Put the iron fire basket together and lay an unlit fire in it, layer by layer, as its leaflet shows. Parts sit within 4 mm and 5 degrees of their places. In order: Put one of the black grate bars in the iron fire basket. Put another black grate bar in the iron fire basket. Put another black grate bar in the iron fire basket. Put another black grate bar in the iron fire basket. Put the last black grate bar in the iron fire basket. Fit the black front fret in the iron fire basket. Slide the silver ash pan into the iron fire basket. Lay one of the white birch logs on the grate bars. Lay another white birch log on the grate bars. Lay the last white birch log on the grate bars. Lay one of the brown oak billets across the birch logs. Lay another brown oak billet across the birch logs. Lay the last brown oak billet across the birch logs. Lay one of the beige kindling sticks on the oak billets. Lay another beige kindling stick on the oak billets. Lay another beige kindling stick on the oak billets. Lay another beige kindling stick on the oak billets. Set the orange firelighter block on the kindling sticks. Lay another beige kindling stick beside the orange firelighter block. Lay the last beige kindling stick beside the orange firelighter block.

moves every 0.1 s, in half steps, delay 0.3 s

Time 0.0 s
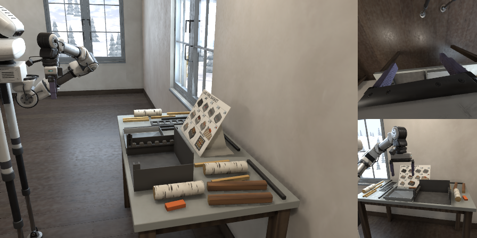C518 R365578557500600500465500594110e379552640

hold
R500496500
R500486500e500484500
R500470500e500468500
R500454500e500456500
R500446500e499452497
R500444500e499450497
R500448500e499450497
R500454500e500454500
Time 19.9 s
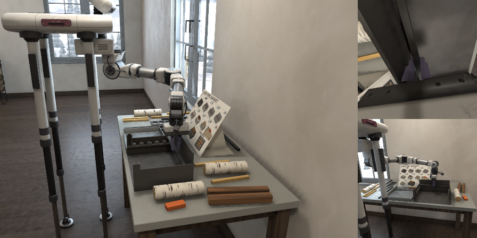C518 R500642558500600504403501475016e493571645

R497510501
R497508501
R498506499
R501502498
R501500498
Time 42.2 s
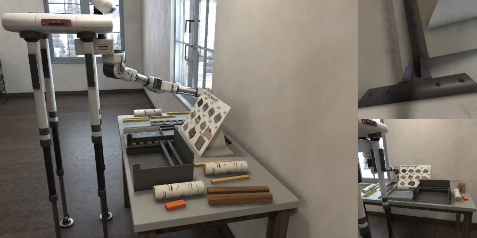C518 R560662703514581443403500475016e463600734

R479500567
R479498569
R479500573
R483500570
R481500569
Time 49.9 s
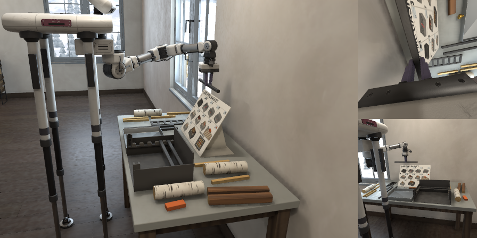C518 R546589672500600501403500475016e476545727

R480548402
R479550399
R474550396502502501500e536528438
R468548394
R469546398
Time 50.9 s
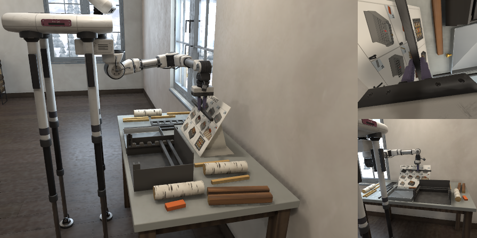C518 R533612621499600504403500475016e493554699

hold
hold
hold
hold
R500494500
hold
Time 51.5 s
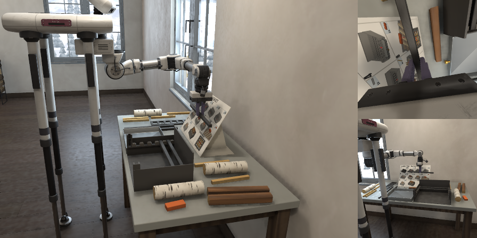C518 R531616614499600504403500475016e494556694

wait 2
B496499500
B486497500
B470495500
R494492498 B455492500
B444491500
B439490500
B440490500
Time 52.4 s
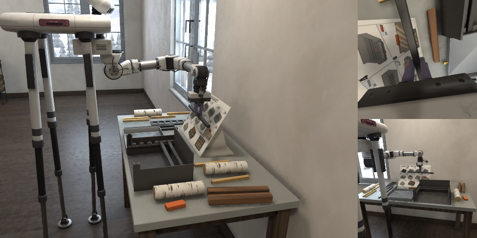C518 R527616612499600503403500475016e489556692

B446490500
B457492500
B471495500
B487498500
hold
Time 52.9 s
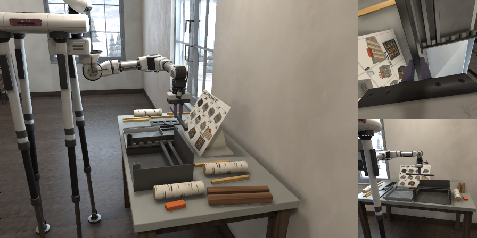C518 R500616600499600504403500475016e463556680

hold
hold
hold
hold
hold
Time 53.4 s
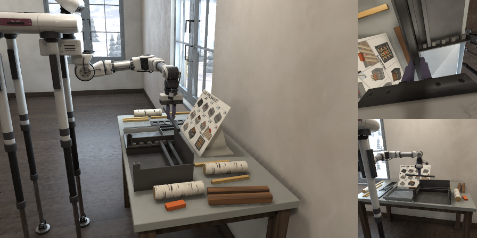C518 R493616597499600504403500475016e456556677

hold
R491502481
R486508458
R482520430
R480528416
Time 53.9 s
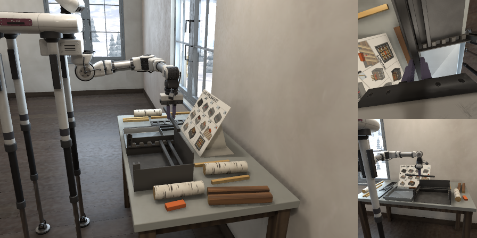C518 R493616597499600504403500475016e456556677

R472534408502500501500
R468534408
R468532408
R468530413
R471528418
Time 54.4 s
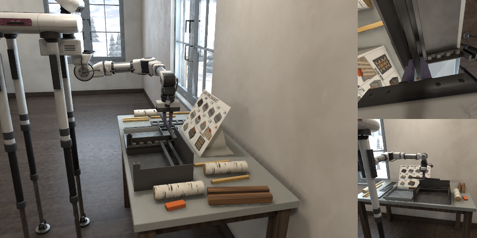C518 R488622580499600504403500475016e459559663

R475526425
R483524447
R489522467500500500500
R495512488
hold
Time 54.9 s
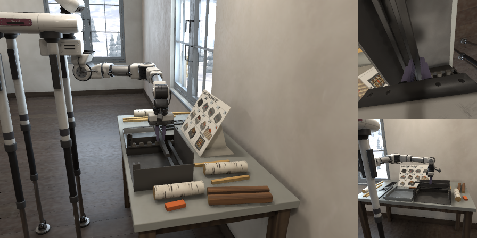C518 R481631558499600505403500475016e459564643

R498494499
hold
hold
hold
R500502500
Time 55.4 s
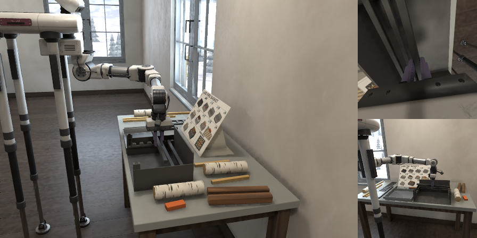C518 R480634554499600505403500475016e458566638

R502508501
R501514503502500501500
R501516503
R499518497
R500518492
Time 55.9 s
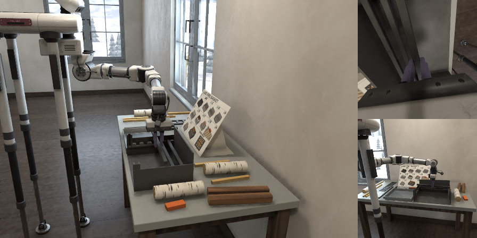C518 R480636554499600505403500475016e458566638

R500518494
R502518501498500499500
R502520501494500498500
R501518503492500498500
R499516502492500498500
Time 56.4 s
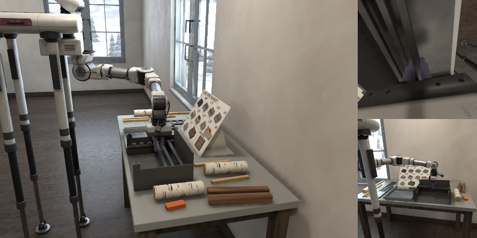C518 R480641554499600505403500475016e457569637

R498512499
R500512500498500499500
R499510502
R501508503
R500504500
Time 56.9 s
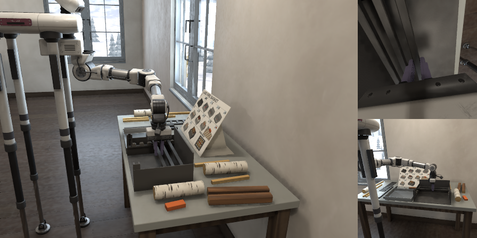C518 R480646554500600501403500475016e458572640

hold
R498500499
hold
hold
hold
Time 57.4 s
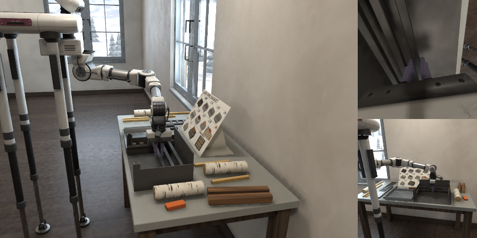C518 R480648554500600500403500475016e458573639

hold
hold
hold
hold
hold
R500500500500500500514
R500500500500500500512
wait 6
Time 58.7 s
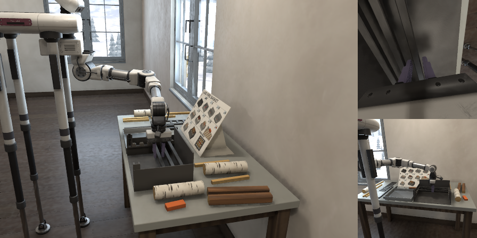C518 R480649554500600500403500475028e458573639

R502474507500502500500
R501450517500506500500
R495436549500516500500
R488444580500528500500
R487458603500534500500
R484472612500536500500
R477480614501538503500e490492620
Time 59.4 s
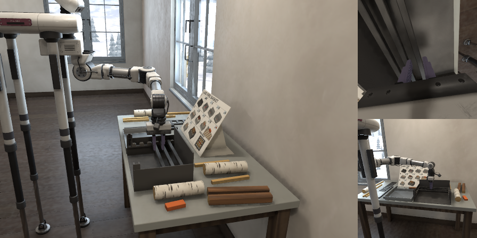C518 R480640560500600500402500482028e459569644

R473482615501540503500
R473490615501540503500
R477500614500538500500
R479508615500538500500
R479516617502538501500
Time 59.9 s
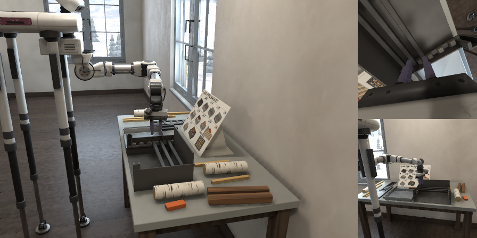C518 R474633588500600500401500515028e457564673

R478520619502538501500
R479522617501538503500
R481522616501538503500
R481524616502538501500
R485524615500538500500
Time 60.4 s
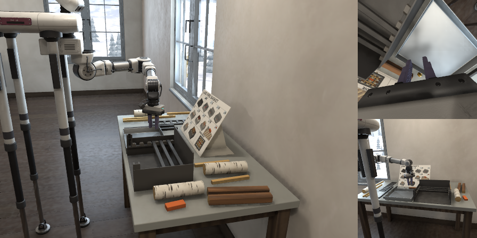C518 R469636617501600500411501546028e447563700

R487524615500538500500e416500581
R484524614500538500500e412500573
R477524614502536501500e407496570
R476520612502536501500e408488560
R478522612502538501500e409490551
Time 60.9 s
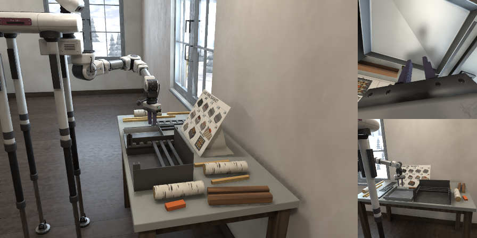C518 R464642645500600499431501573028e428562723

R481522609500538500500
R481524607500538500500
R483530602500534500500
R486536592502530501500
R490540560502520501500
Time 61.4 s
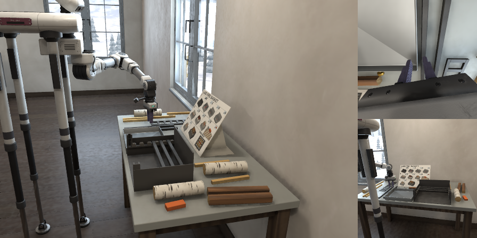C518 R459647673500600499458501591028e404560737

R496538526
R499526504500502500500
hold
R500500500
hold
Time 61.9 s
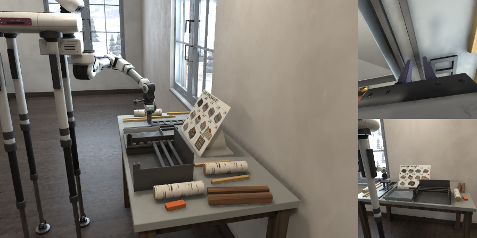C518 R456656689500600500475500597028e392561742

hold
R501516503
R501532504e502526501
R501536503
R500526500
R500514500
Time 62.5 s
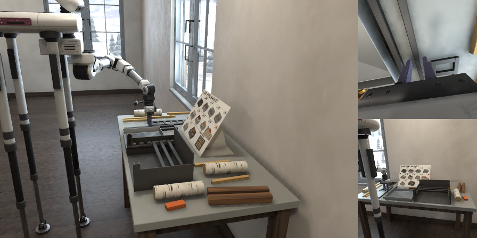C518 R456659689500600500475500597028e392562742

hold
hold
R500500500500500500479
hold
hold
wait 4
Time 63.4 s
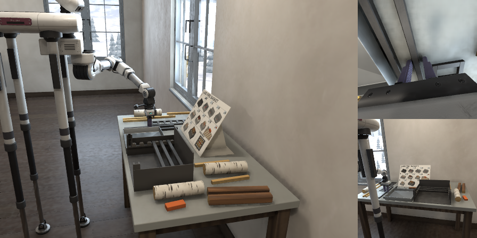C518 R456664689500600500475500597028e392567742

hold
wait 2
R501470496
R502440488500498500500
R505420462500488500500
R509416438501478498500
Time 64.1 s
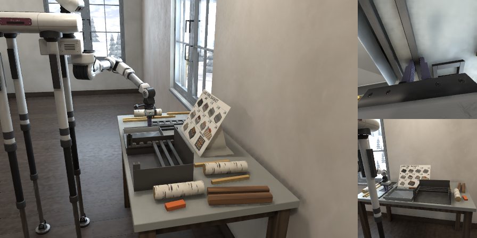C518 R456664689500600500475500597016e392567742

R510424413501472498500
R509434402501468498500
R506446391500466500500
R510450388501466498500e586498458
R510454388501466498500e588502452
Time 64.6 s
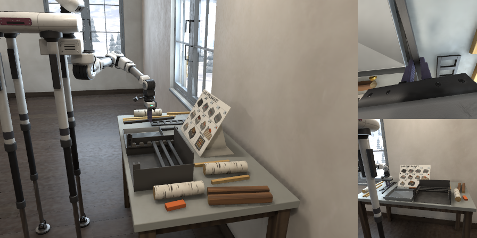C518 R457647678501600500462500593016e398558740

R511454390501466498500e589496444
R512454393500466500500e590488433
R511454390500466500500e588486427
R511458390501464498500e583484421
R511462390501464498500e579486413
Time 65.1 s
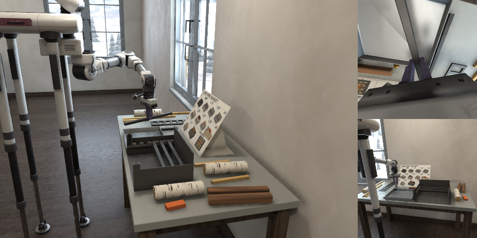C518 R460635651501600502436500577016e419557729

R512474386501464498500e575488406
R512488380501464498500
R511500376501462498500
R514502374500462500500
R513506376498462499500
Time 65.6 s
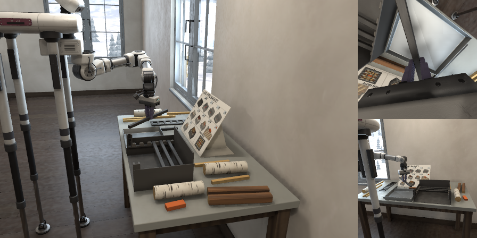C518 R463626623501600503415500553016e440553708

R511508378500462500500
R509508383501462498500
R508506385501464498500
R508506387501464498500
R508506385500462500500
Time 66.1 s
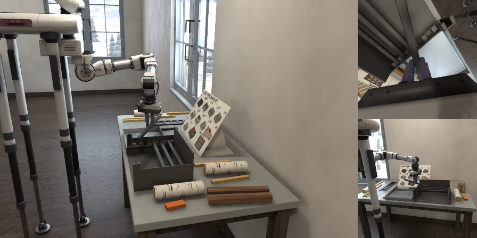C518 R467628592500600504402499521016e455555678

R511508390500464500500
R512510399500466500500
R510514426501476498500
R508518454499484497500
R506512481
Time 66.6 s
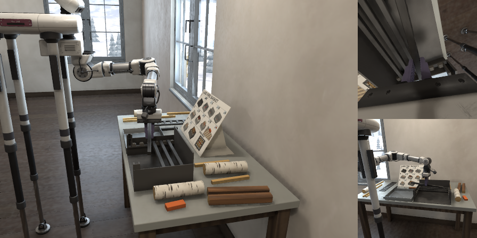C518 R469630564499600506401499488016e459558649

hold
R500496500
hold
hold
hold
